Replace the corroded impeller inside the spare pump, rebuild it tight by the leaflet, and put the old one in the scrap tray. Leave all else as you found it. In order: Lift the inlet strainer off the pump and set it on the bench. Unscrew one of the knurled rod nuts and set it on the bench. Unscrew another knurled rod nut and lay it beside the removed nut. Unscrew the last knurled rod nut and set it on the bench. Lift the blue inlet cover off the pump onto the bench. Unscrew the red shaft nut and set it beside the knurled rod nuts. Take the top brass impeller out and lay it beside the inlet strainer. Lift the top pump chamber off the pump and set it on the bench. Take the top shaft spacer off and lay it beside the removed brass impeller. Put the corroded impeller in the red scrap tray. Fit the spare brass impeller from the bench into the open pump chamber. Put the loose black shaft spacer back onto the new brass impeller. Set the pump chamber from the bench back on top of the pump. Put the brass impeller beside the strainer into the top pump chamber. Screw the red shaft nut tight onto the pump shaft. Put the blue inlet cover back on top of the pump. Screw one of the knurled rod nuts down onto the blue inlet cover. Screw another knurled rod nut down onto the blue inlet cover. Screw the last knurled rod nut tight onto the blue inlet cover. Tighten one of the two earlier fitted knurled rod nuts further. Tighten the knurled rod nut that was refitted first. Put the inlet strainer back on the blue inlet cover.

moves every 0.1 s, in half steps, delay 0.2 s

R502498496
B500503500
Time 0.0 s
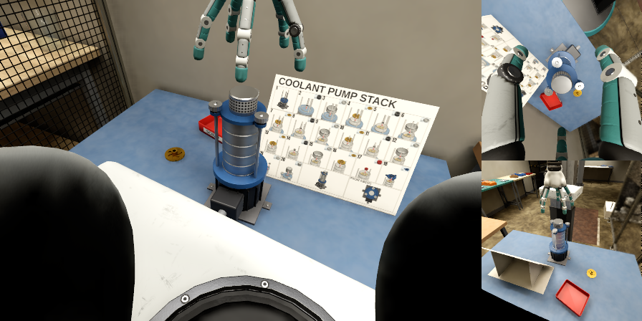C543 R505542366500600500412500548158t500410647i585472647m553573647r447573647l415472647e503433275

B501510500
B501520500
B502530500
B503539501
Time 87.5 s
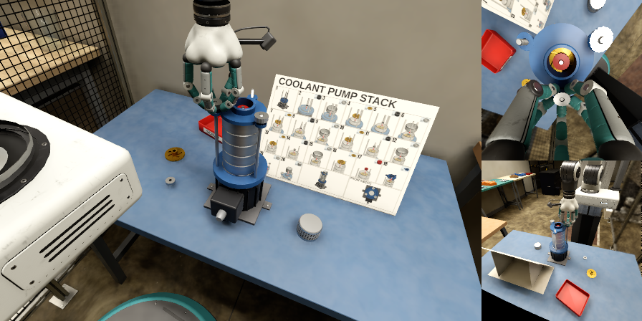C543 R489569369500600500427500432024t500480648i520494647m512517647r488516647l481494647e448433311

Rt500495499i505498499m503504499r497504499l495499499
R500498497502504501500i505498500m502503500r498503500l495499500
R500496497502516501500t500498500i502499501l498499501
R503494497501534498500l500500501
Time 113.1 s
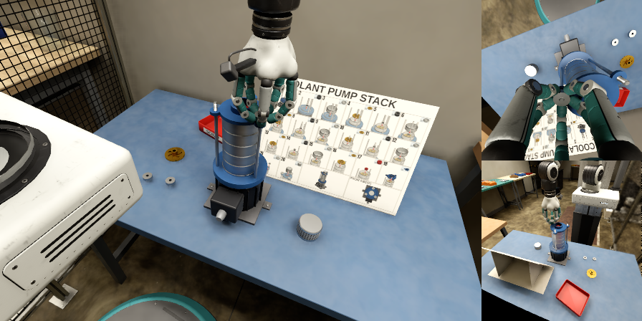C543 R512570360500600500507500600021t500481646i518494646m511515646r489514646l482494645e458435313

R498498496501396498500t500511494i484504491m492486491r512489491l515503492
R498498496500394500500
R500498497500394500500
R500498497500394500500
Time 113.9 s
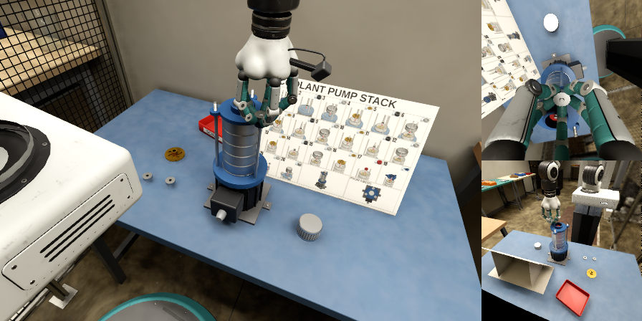C543 R512570360500600500400500497021t500481646i518494646m511515646r490515646l483494645e458435312

R500498497502452501500t500499500i500500501m500500501r500501500l500501500
R500498497502474501500i500499500m500501500l499500500
Ri500499500r500501500
R501500498500498500500t500499499i501499499m501500499l500500499
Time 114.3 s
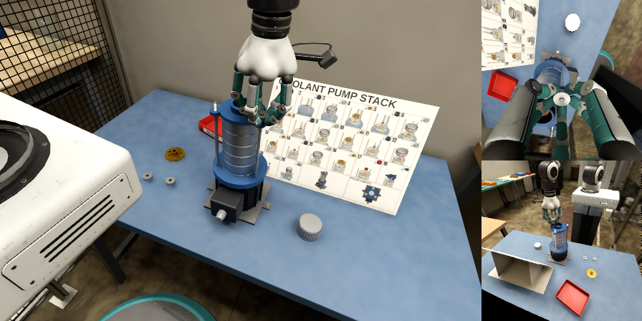C543 R512569360499600500412500453024t500479646i520494647m512516647r489516646l481494645e457435312

Rt500498499i502499499m502501499r499501499l499499499
Rt500498500r499502499l498499500
R500496497500510500500
R500492497500526500500l499500500
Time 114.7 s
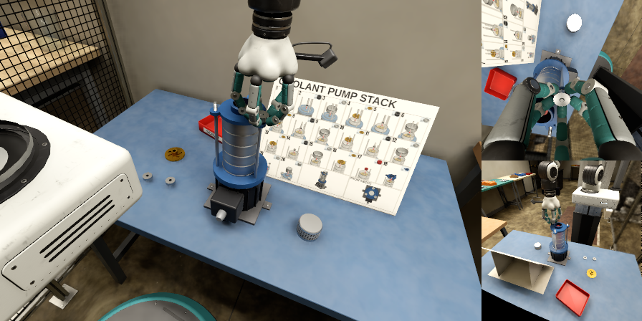C543 R512569360499600500413500451026t500478645i521493646m513517646r488517646l481494645e458435312

R500492497500546500500m501502501r498502501l499500501
R500494497500568500500t500499501i501500501l498500501
R500496497500586500500
R498498499500598500500
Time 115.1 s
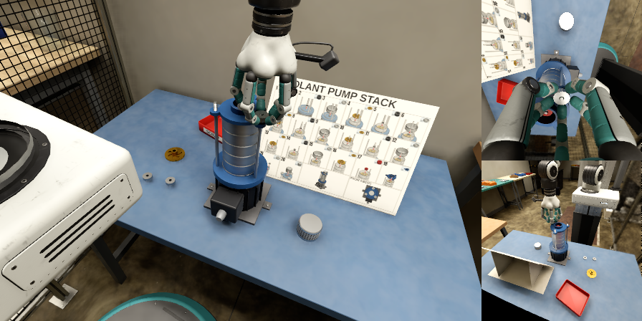C543 R512568360499600500403499475030t500477646i522493646m514518646r487519646l479493645e457435312

R498498499500604500500m500501500l499499501
R500498497500606500500
R500498497499606502500
R501498498499604502500
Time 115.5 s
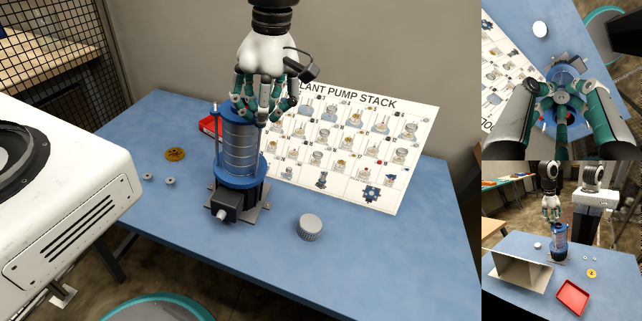C543 R512568360500600501412500547032t500476647i523493647m514519646r486519646l477493646e457434312

R501498498500604500500
R500498497500606500500
R498498499500606500500
R498498499500606500500
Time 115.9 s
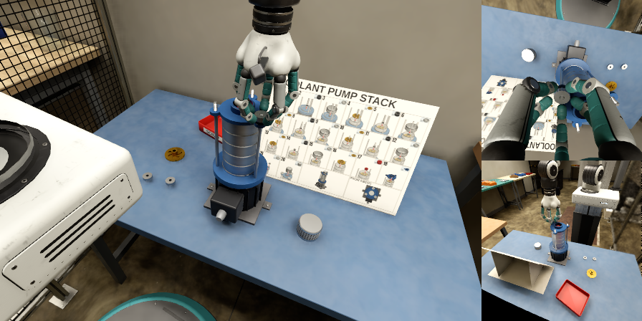C543 R512568360500600500471500596032t500476647i523493647m514520646r486519646l477492647e457434312

R500498497500606500500
R500498497499606502500
R500500497499606502500
R501500498500606500500
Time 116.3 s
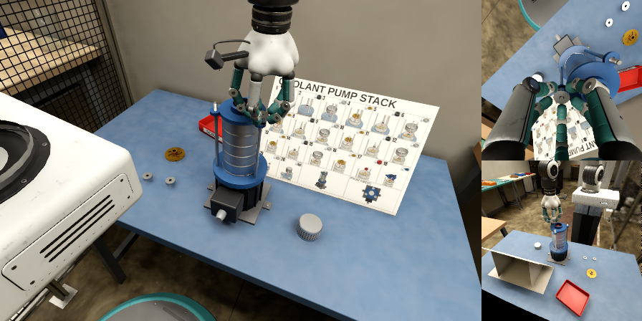C543 R512568359500600500549500587032t500476647i523493647m514520646r486519646l477492647e456434311

R501498498500604500500
R498498499500604500500
R498498499500606500500
R500498497500606500500
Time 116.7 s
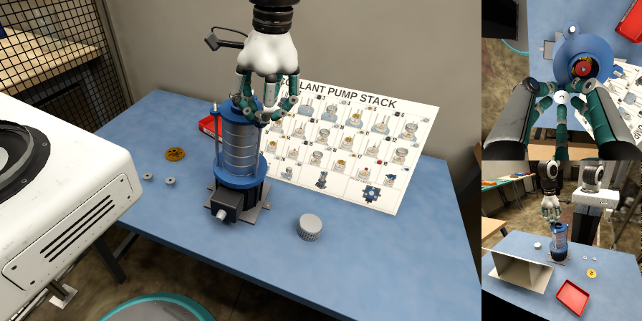C543 R512568360499600500596501527032t500476647i523493647m514520646r486519646l477492647e457434312

R500498497500606500500
R500500497500606500500
R500500497500606500500
R500500497500606500500
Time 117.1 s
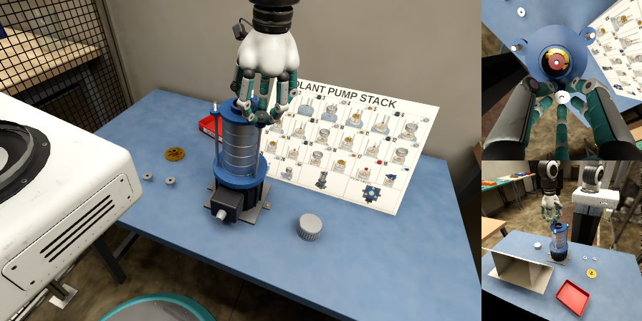C543 R512568360499600500586500450032t500476647i523493647m514520646r486519646l477492647e457434312

R498500499500604500500
R498500499500604500500
R500500497500606500500
R500500497500600500500
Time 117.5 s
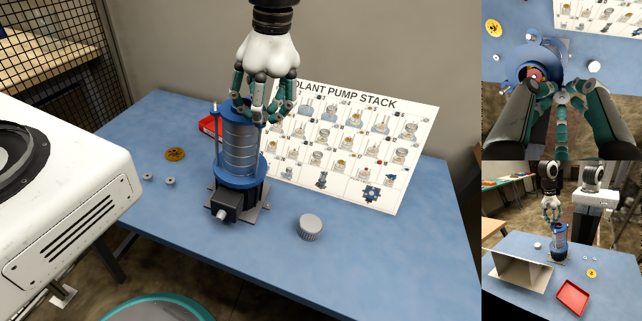C543 R512568360499600500525500403032t500476647i523493647m514520646r486519646l477492647e457434312

R500500497500590500500
R501502498500574500500
R501506498500552500500
R498506499500528500500t500504500i497501500m498498500r502498500l503501500
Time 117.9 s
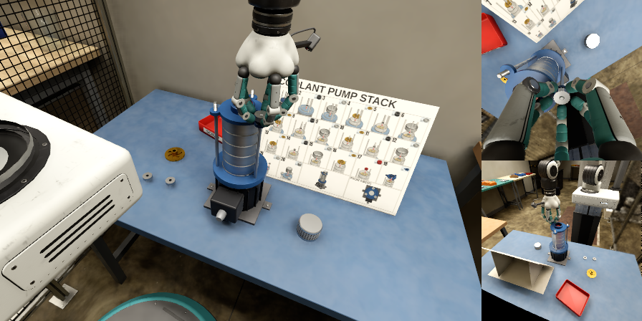C543 R512568359499600501455500411032t500476647i523493647m514520646r486519646l477492647e457434312

R498504499500508500500t500506500i495502500m497496500r503496500l504501501
R498500499498490499500t500506500l500500501
R500500497498476499500t500501500i495502500m497496500r503496500l497499501
R500500497500456500500t500503498i496501498m498497498r502497498l503502498
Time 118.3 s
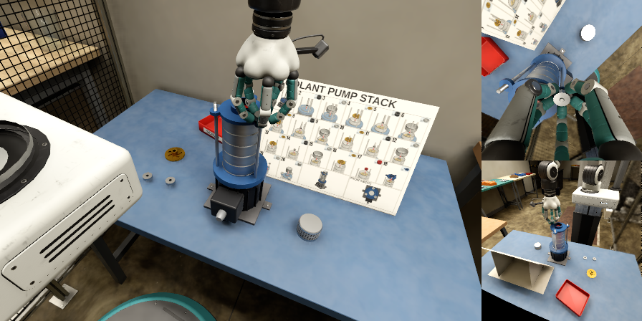C543 R512569360499600501441500420026t500480647i520494647m513518647r488517647l481494646e458435312

R500500497500436500500t500508495i490502494m494492494r506492494l510505495
R498500499500416500500t500513493i484504490m492487491r510487490l516507491
R498498499500404500500t500511495i487502493m494490494r508490493l514505493
R500498497500398500500t500512494i485503492m492488493r509488492l515506492
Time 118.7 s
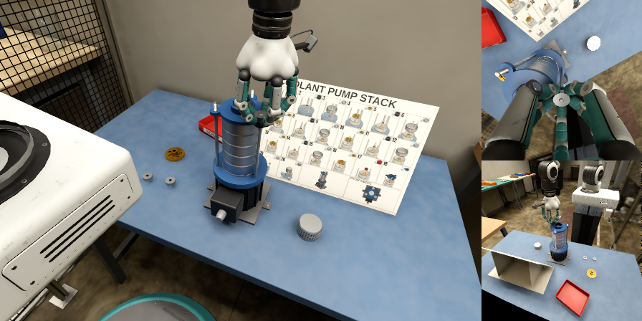C543 R512569360500600500467500406023t500481647i519495647m511516646r488516646l481494646e458435312

R500498497500394500500t500512493i483503490m491486491r510487491l517506490
R500498497500394500500
R500498497503396500500
R500498497503396500500t500512494i483503491
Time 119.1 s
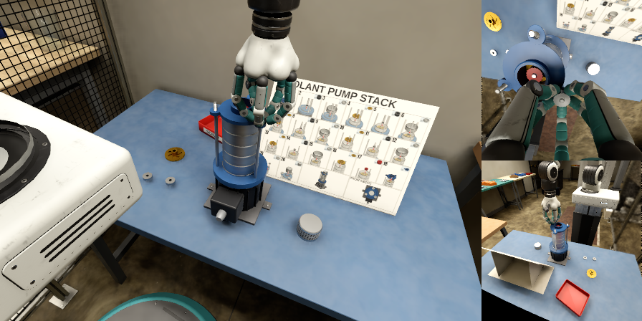C543 R512570360500600500550500413021t500482646i518495646m511516646r489515646l482494646e458435313

R500496497500394500500
R500496497500394500500
R500498497500394500500
R500498497501394498500
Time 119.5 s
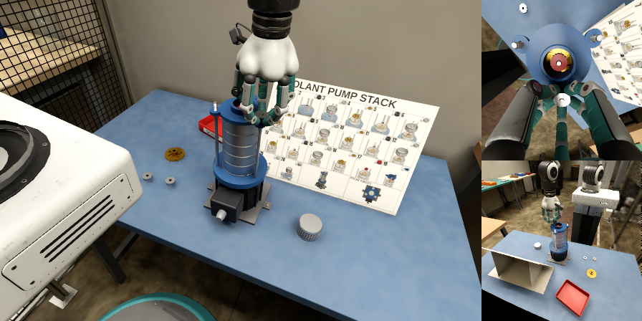C543 R512569360500600500597500474021t500482646i518495646m511516646r489515646l482494646e458435312

R500498497501394498500
R500498497500396500500
R498498499500396500500
R498498499500394500500
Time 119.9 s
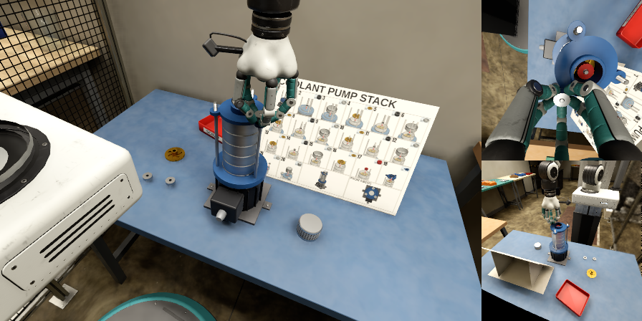C543 R512569359500600500586500551021t500482646i518495646m511516646r489515646l483494645e457435312

R500498497500394500500i483502491
R500498497500396500500
R498498499500396500500
R498498499502394501500
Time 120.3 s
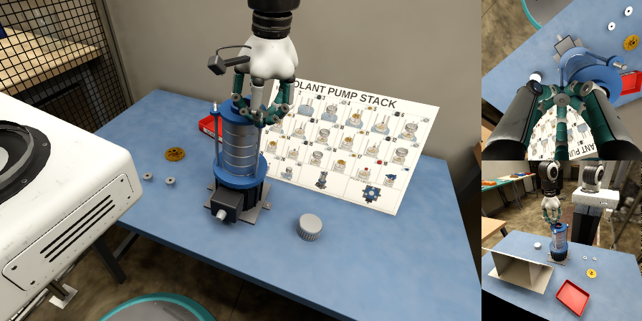C543 R512569359500600500524500597021t500482646i518495646m511516645r489515646l482494646e458435312

R498498499502394501500
R498498499501396498500
R498498499501396498500
R498498499500394500500
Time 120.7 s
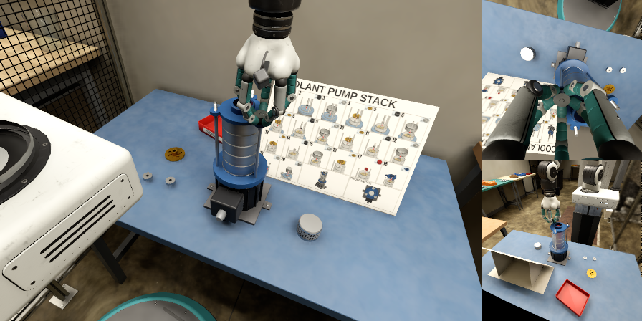C543 R512569359499600500457500590021t500482646i518495646m511516645r489515646l482494646e458435312

R500498497500394500500
R500498497502394501500
R498498499502398501500
R498498499501408498500
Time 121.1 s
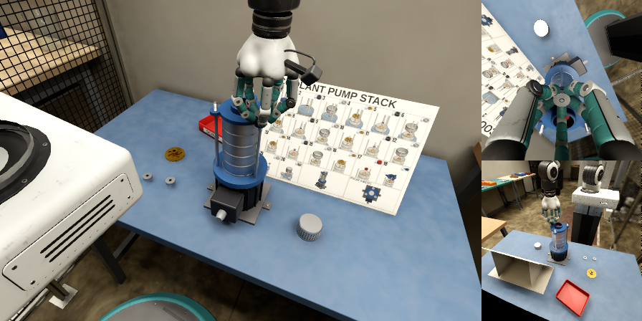C543 R512569360500600500403500523021t500482646i518495646m511515645r489515645l482494646e458435312

R498498499501422498500t500508496i489501495m495492495r506492495l510504495
R500498497500444500500t500501499i498500499m499499499r501499499l502501499
R500498497500466500500t500499500i501500500m500501500r499500500l499500500
Rr500501500
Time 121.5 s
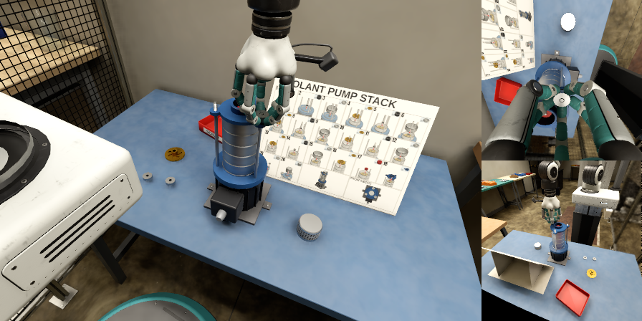C543 R512569360500600500408500460022t500481646i518494646m511516646r489515646l482494646e457435312

R498498499500496500500t500499500m501500500r500501500l499500500
Ri501499500m501500500
Rt500497499i502499499m502502499r499502499l497499499
Ri502499499l498499499
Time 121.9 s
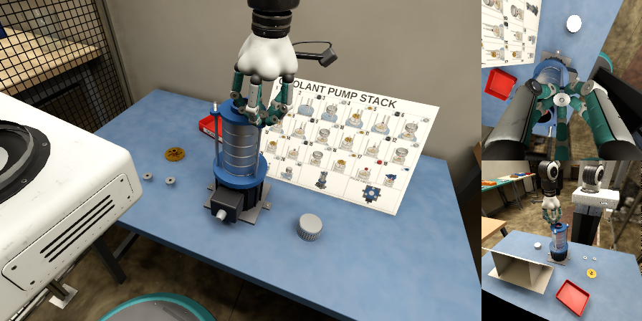C543 R512569360500600500413500451026t500479647i520494647m512517646r488517646l480493646e457435312

R500498497500508500500t500498500m501501500r499501500
R500494497500522500500r499501501l499500501
R500492497502542501500t500499501i501499501m501501501r499501501l499500501
R500494497500564500500l499500501
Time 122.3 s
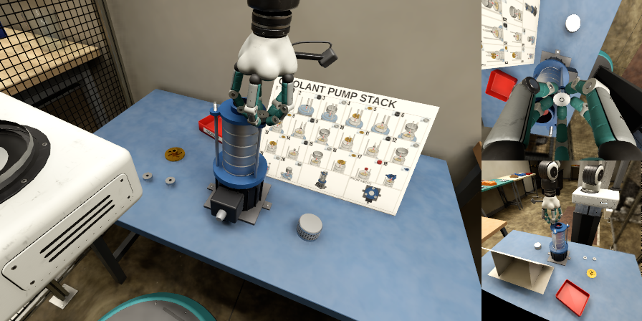C543 R512569360500600500411500455030t500477646i522494646m513519645r487518645l479493645e457435312

R500498497500582500500i501499501
R500498500500596500500
R501498498500602500500
R500496497500604500500
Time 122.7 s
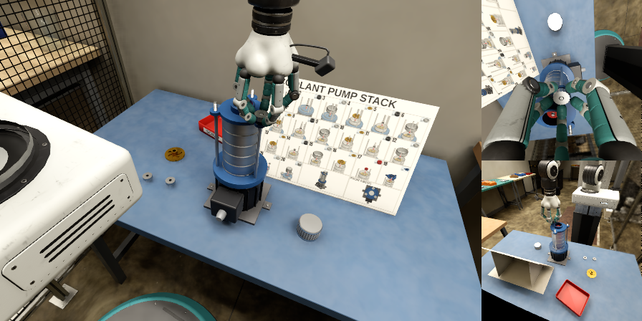C543 R512568360500600500400500505032t500476647i523493647m514519646r486519646l478493646e457434312

R500496497500606500500
R500498497499606502500
R500500497499606502500
R498500499500606500500
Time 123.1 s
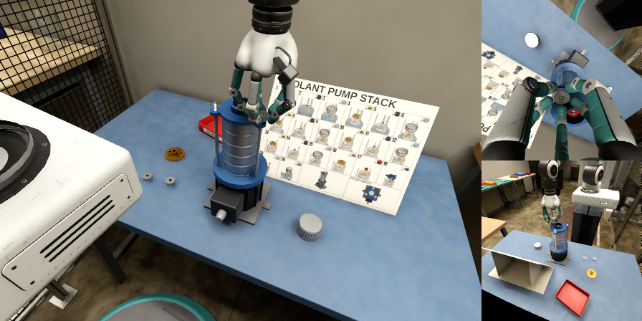C543 R512568359500600500433500575032t500476647i523492647m514519646r486519646l477493646e456434311

R498498499500606500500
R500498497500606500500
R501498498500604500500
R501498498500604500500
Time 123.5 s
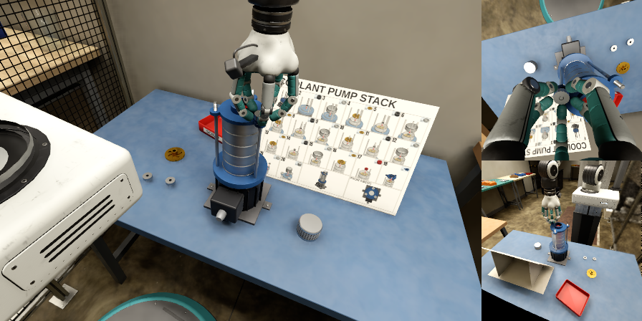C543 R512568360500600500507500600032t500476647i523492647m514519646r486519646l477493646e457434312

R500500497500606500500
R500500497500606500500
R498498499500606500500
R498498499502606501500
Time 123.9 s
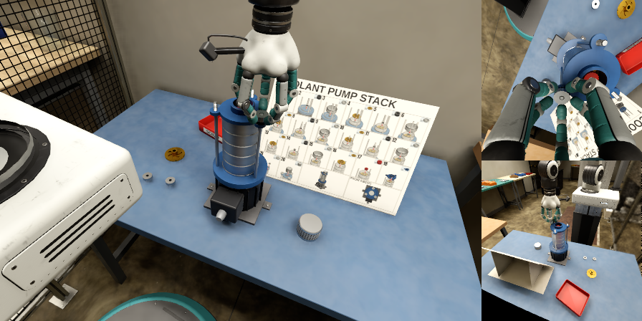C543 R512568359500600500576500565032t500476647i523492647m514519646r486519646l477493646e457434312

R500498497502606501500
R500498497500606500500
R500498497500604500500
R500500497500604500500
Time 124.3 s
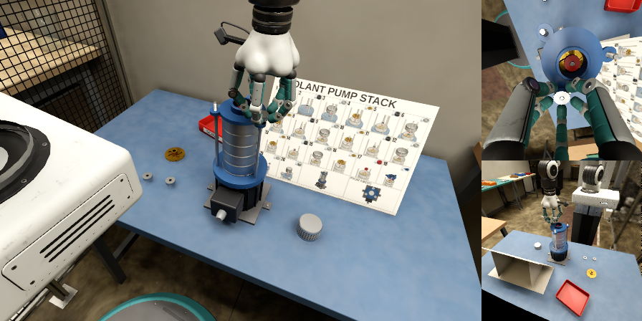C543 R512568360499600501600501501032t500476647i523492647m514519646r486519646l477493646e457434312

R500500497500606500500
R501500498500606500500
R500500500500606500500
R498500499500606500500
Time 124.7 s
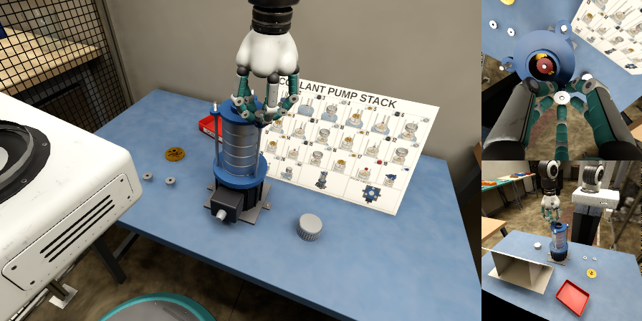C543 R512568359500600500563500423032t500476647i523492647m514519646r486519646l477493646e457434312

R500500497500606500500
R500500497500602500500
R500500497500592500500
R498500499500576500500
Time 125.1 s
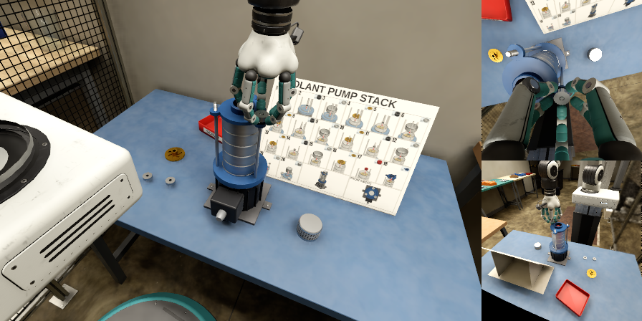C543 R512568360500600500489500401032t500476647i523492647m514519646r486519646l477493646e457434312

R500504497500556500500
R500504497500534500500t500503500i497501500m499499501r501499501l502501501
R500502497500512500500t500505500i495502500m498497501r502497501l503501501
R500500500500492500500t500505500m498496500r503496500l504501501
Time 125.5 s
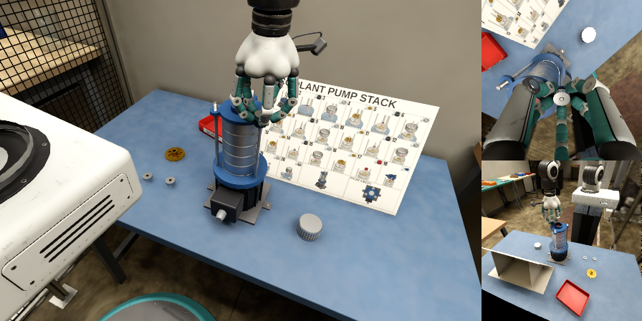C543 R512569359500600500442500419032t500476647i523492647m514520646r486519646l479493646e457435312

R498500499500478500500t500506500i495502500m497495500r503495500l500499500
R500500497500462500500t500500499i499500500m497495500r501499500
R500500497500440500500t500504498i493502497m496495497r504495497l506503497
R498500499500422500500t500509494i487503492m493490492r509490492l514506493
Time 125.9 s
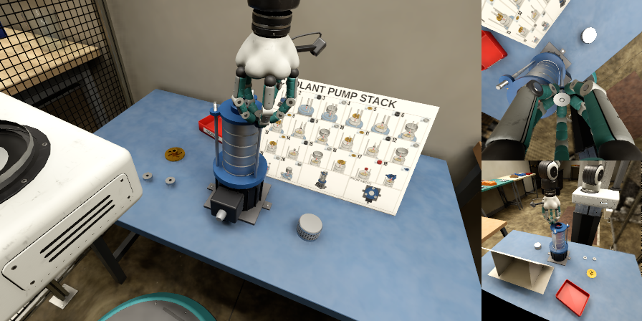C543 R512569360500600500446500416025t500480647i520494647m512517647r488517647l481494647e457435312

R498498499500406500500t500515493i481505489m490486489r512485489l519507490
R498498499500398500500t500514493l518506490
R500496497502396501500
R500496497502396501500t500512493m490486490l517505491
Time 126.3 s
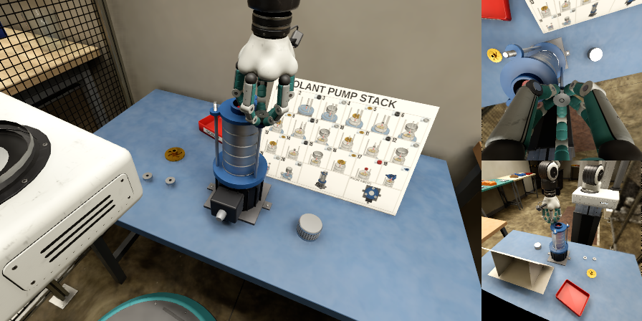C543 R512569360500600500509500400021t500482646i518495646m511515646r489515646l483494646e457435312

R500496497501394498500
R500496497501394498500
R500496497500394500500
R500496497500394500500
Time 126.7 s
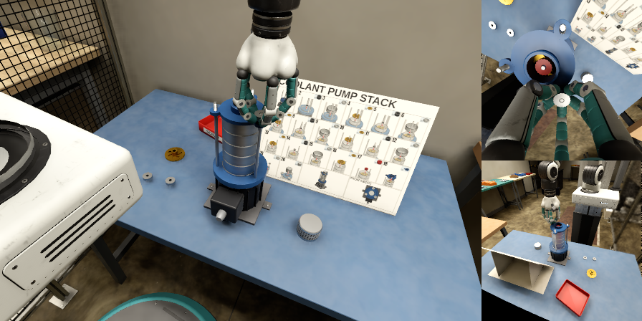C543 R512569360500600500577500436021t500482646i518495646m511515646r489515646l483494646e457435312

R500496497500396500500
R500496497501396498500i482504490m491485491l517505490
R498496499503394500500
R500496497502394501500
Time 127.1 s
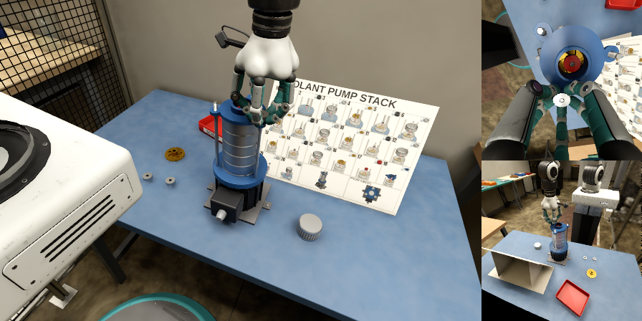C543 R512569360500600500600500500021t500482646i518495646m511515646r489515646l483494646e458435312

R500498497500394500500
R498496499500396500500
R498496499501396498500
R498498499501394498500
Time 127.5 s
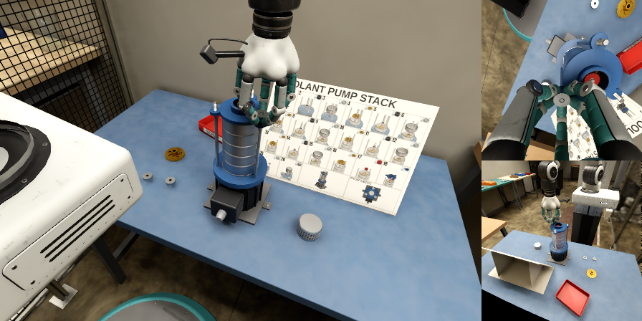C543 R512569359499600500570500571021t500482646i518495646m511515646r489515646l483494646e458435312

R498496499500394500500
R498496499500394500500
R500496497500394500500
R500496497501396498500
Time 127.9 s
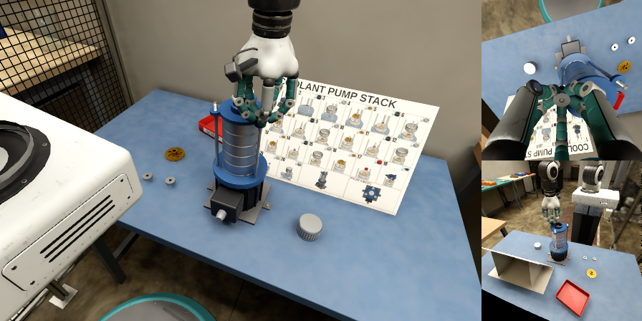C543 R512569360499600500489500599021t500481646i518495646m511515646r489515646l483494646e457435312

R498496499500396500500
R498496499500396500500
R500496497502394501500
R500496497503394500500
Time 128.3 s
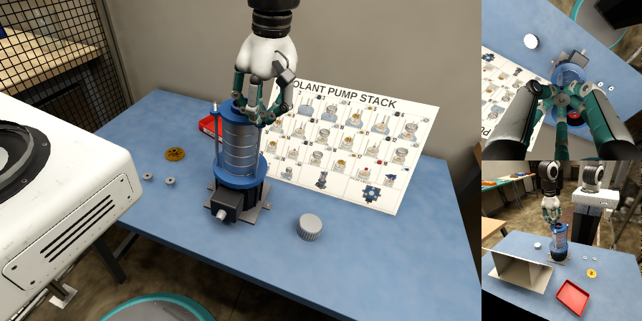C543 R512569360500600500422500562021t500481646i518495646m511515646r489515646l483494646e457435312

R500498497501398498500i482503489m491485490r511487490l518504490
R500496497500406500500
R498496499500418500500t500509496i487502493m494489494r508490494l513503494
R500498497500440500500t500503499i496501499m498497499r502497499l504501499
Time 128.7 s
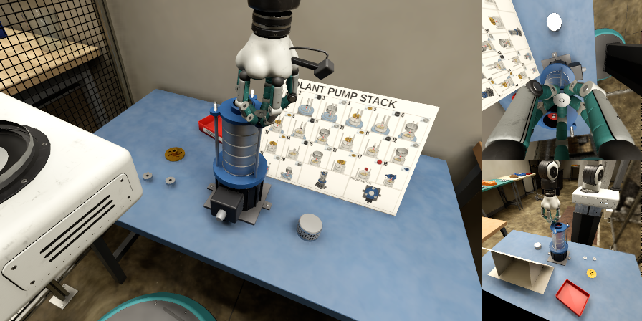C543 R512569360500600501400500499021t500482646i518495646m511515646r489515646l483494646e457435312

R500496497500460500500t500499500i500501500m500501500r499500500l499500500
R500498497500480500500i501500500
Rt500500499r500501499l499500499
Rt500499499i501499499m501500499r500501499
